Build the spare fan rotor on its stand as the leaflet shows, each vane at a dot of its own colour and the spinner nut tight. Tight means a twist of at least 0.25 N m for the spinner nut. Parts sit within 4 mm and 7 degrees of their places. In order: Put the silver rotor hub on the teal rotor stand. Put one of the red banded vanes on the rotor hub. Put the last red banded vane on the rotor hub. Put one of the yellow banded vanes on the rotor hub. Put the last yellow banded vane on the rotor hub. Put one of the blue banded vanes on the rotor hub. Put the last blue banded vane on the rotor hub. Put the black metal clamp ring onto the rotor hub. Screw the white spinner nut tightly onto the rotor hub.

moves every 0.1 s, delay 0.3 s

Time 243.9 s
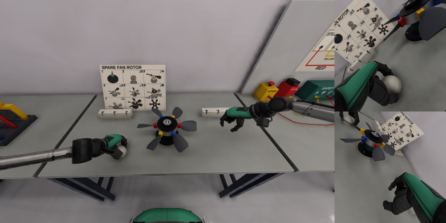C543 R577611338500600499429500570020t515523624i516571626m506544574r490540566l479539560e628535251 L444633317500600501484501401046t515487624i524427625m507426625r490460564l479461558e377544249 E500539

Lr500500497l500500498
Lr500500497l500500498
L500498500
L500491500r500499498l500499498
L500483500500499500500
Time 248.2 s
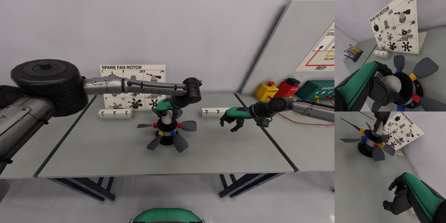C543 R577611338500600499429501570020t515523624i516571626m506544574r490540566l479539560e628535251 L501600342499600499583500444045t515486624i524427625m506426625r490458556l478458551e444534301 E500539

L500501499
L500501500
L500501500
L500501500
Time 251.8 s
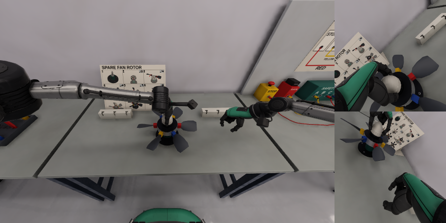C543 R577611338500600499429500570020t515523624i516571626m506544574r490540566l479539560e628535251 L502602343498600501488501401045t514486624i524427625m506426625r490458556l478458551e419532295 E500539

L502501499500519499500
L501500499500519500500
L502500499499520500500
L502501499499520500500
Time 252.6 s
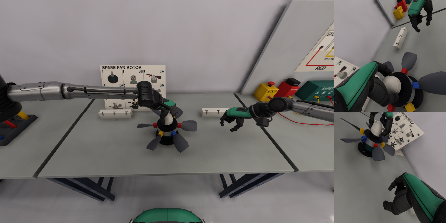C543 R577611338500600499429501570020t515523624i516571626m506544574r490540566l479539560e628535251 L502602342499600502436500423045t514487624i523428625m506427625r490458556l478458551e411532291 E500539

L502501499500519500500
L501501499500519500500t505462490m501517494r500499499
L501501499500520500500
L501501499499520500500
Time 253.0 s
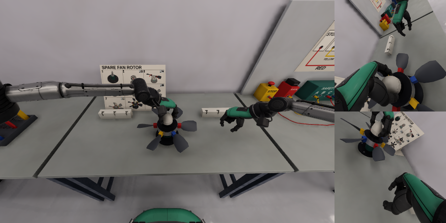C543 R577611338500600499429501570020t515523624i516571626m506544574r490540566l479539560e628535251 L502602342499600502417500444045t514488624i523428625m506427625r490458556l478458551e410533290 E500539

L501501498499520500500
L501501498499520500500
L501501498499520500500
L501501498500520500500
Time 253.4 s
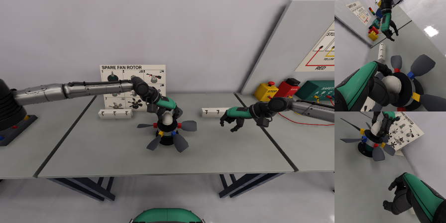C543 R577611338500600499429501570020t515523624i516571626m506544574r490540566l479539560e628535251 L502602342500600502405501469045t515488624i524429625m507427625r490457556l478458550e410538291 E500539

L501500498500521500500
L501501498499521500500
L501501498499520501500
L501501498499520501500
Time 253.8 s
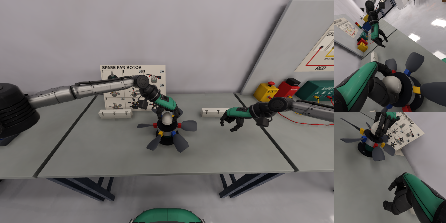C543 R577611338500600499429501570020t515523624i516571626m506544574r490540566l479539560e628535251 L502602342501600502400501494045t515488624i524429625m507427625r490457556l478458550e413542292 E500539

L501501498499520500500
L501501498499520500500
L501500498500520500500
L501501498500517501500
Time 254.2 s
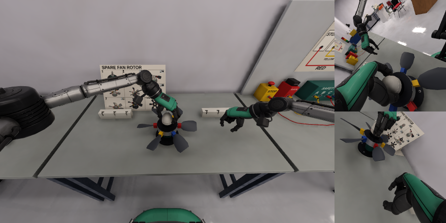C543 R577611338500600499429501570020t515523624i516571626m506544574r490540566l479539560e628535251 L502602342501600502402500522045t516488624i524428625m507427625r490457556l478458550e419545294 E500539

L501501498499513501500
L501500498499508501500
hold
hold
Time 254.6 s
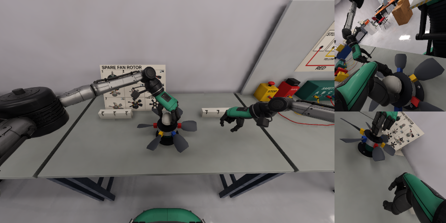C543 R577611338500600499429501570020t515523624i516571626m506544574r490540566l479539560e628535251 L502602342502600502414500550045t516488624i524429625m507428625r490457556l478458550e426547297 E500539

hold
hold
L501499498
hold
L501498498
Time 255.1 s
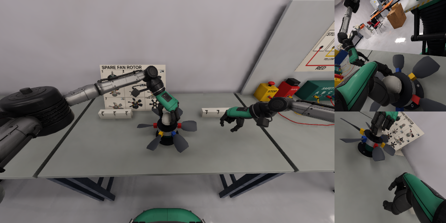C543 R577611338500600499429501570020t515523624i516571626m506544574r490540566l479539560e628535251 L502602342501600501417500556045t517488624i524429625m507428625r490457556l478458550e428547297 E500539

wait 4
Lt501461490m499516495
hold
hold
L501497498
L501497499
L501496499
L501496499500500500500
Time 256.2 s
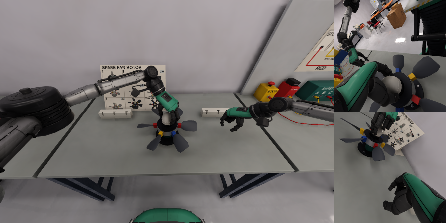C543 R577611338500600499429501570020t515523624i516571626m506544574r490540566l479539560e628535251 L502602341501600501417500556045t516488624i524429625m507428625r490457556l478458550e428547297 E500539

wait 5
L501497499t501480497i499509498m500509498
Lt500501500i500501500m500501500
L501498499i500499500m500499500
L500499499t500501500i500498500m500498500
L500500500t500500499i500497500m500497500
Lt500501500i500497500m500497500
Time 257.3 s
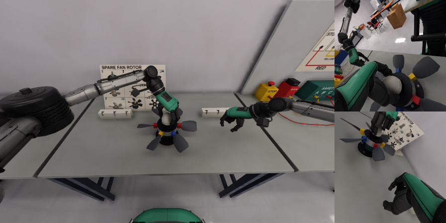C543 R577611338500600499429501570020t515523624i516571626m506544574r490540566l479539560e628535251 L502602341501600501417501556047t516489624i524428625m507427626r490457556l478458550e428547297 E500539

Lt500504500i500491500m500491500r500501504l500501503
Lt499508500i500486500m499487500r500501503
Lt499505500r500502507l501502506
Lt499501500r500501504l500501503
Lt500498500l501502503
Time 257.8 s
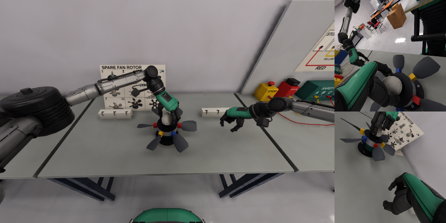C543 R577611338500600499429501570020t515523624i516571626m506544574r490540566l479539560e628535251 L502602342501600501417500556056t516493624i524423625m507422626r490458556l478458551e428547297 E500539

Lr500500502l501501503
Lr500500502
Lt500499500r500500502
Lr500500502l500500501
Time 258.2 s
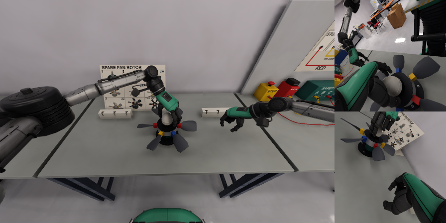C543 R577611338500600499429501570020t515523624i516571626m506544574r490540566l479539560e628535251 L502602341501600501417500556071t515497624i524412625m506411626r490459562l478461557e428547297 E500539

Ll500500501
L499500500500499500500
L499500500500496500500
L499500500500492500500
L499500501500486500500
L499500502499482500500e484497495
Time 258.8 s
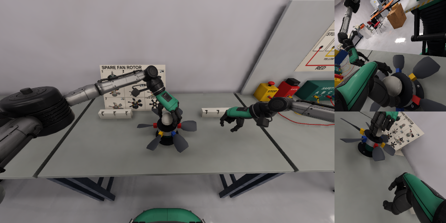C543 R577611338500600499429500570020t515523624i516571626m506544574r490540566l479539560e628535251 L502602342501600501417500556070t515496624i524411625m506411626r490459566l479461559e428547297 E500539

L498501502499481500500
L498500501500481500500
L499500501500480500500
L500500500500480500500
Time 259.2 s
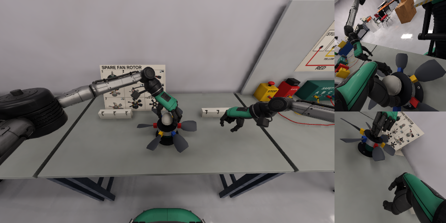C543 R577611338500600499429500570020t515523624i516571626m506544574r490540566l479539560e628535251 L502602342501600501408500540070t515496624i524411625m506411626r490459566l479461559e423547296 E500539

L500500500500480499500
L500500499500480499500e484492493
L500499499500480500500
L500499500500481500500
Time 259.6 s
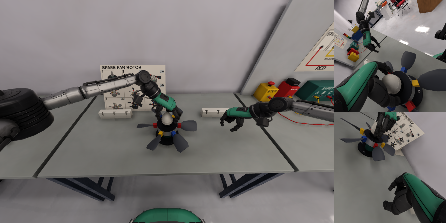C543 R577611338500600499429500570020t515523624i516571626m506544574r490540566l479539560e628535251 L501603342500600500401500513070t515496624i524411625m506411626r490459566l479461559e416546293 E500539

L500499500500481500500
L500500500500480500500
L500500500500480500500
L501499500500480500500
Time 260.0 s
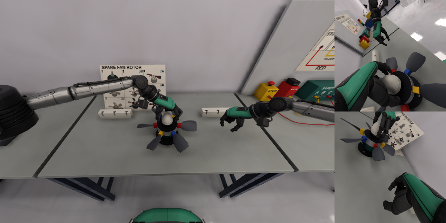C543 R577611338500600499429500570020t515523624i516571626m506544574r490540566l479539560e628535251 L501603342500600500401500485070t515496624i524411625m506411626r490459566l479461559e411542291 E500539

L501499499500480500500
L500499500500480500500e500488500
L499500500500480500500
L500499500500480500500
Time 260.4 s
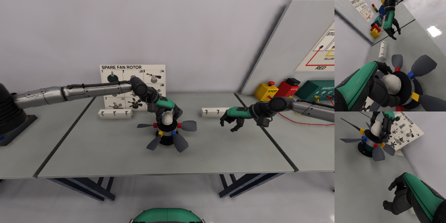C543 R577611338500600499429500570020t515523624i516571626m506544574r490540566l479539560e628535251 L501603342500600500408500461070t515496624i524411625m506411626r490459566l479461559e409539290 E500539

L500500499500480500500
L500499500500480500500
L500500500500480500500
L501500500500480500500
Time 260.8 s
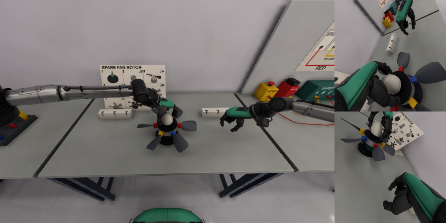C543 R577611338500600499429500570020t515523624i516571626m506544574r490540566l479539560e628535251 L501603342500600500425500434070t515496624i524411625m506411626r490459566l479461559e408535290 E500539

L501500499500480500500
L500499499500481501500e509498505
L500500500500481501500
L500500500500480500500
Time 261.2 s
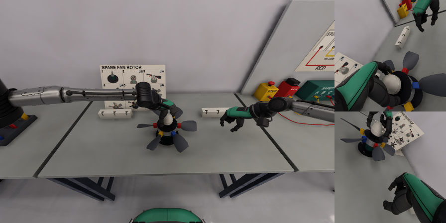C543 R577611338500600499429501570020t515523624i516571626m506544574r490540566l479539560e628535251 L501603342500600500447500415070t515496624i524411625m506411626r490459566l479461559e410536291 E500539

L500500500500480500500
L500500500500480500500
L500500500500480501500e516499507
L500500499500480501500
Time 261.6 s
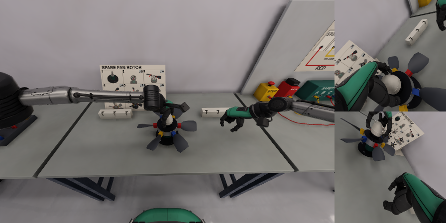C543 R577611338500600499429500570020t515523624i516571626m506544574r490540566l479539560e628535251 L501603342500600500473500404070t515496624i524411625m506411626r490459566l479461559e414536293 E500539

L500499499500481500500
L500500500500481500500
L500499500500480500500
L500500500500480501500e519500506
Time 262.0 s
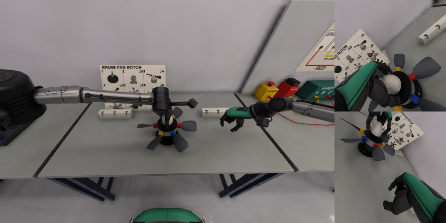C543 R577611338500600499429500570020t515523624i516571626m506544574r490540566l479539560e628535251 L501603342500600500502500400070t515496624i524411625m506411626r490459566l479461559e420536295 E500539

L500500500500480501500
L501500500500481500500
L501499499499481500500
L500500499499480500500
